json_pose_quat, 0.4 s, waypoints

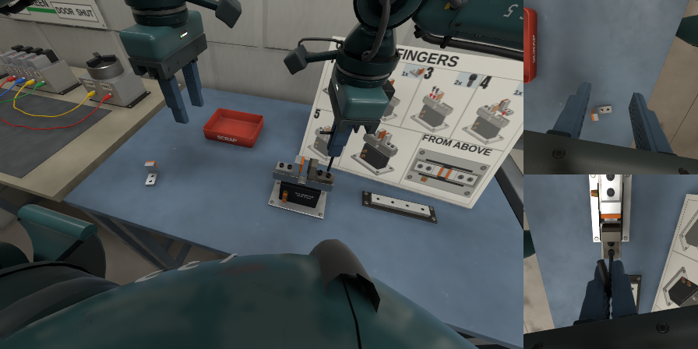R 397 -20 1034, 0 0 -100, 98 21 0, 5. L 366 231 1085, 0 0 -100, -100 0 0, 42. Base. Head 17 50. Camera 103 23 1279, 62 19 -76, 29 -96 0
{"right": {"position": [0.397, -0.020, 1.034], "rotation": [0.002, 0.627, 0.779, -0.001], "gripper": 0.005}, "left": {"position": [0.366, 0.231, 1.085], "rotation": [0.001, 0.706, -0.708, -0.002], "gripper": 0.042}, "base": [0.000, 0.000, 0.000], "head": [0.297, 0.870]}

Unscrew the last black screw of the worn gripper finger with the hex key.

{"right": {"position": [0.398, -0.024, 1.033], "rotation": [0.001, 0.912, 0.411, -0.002], "gripper": 0.000}, "left": {"position": [0.366, 0.230, 1.085]}}
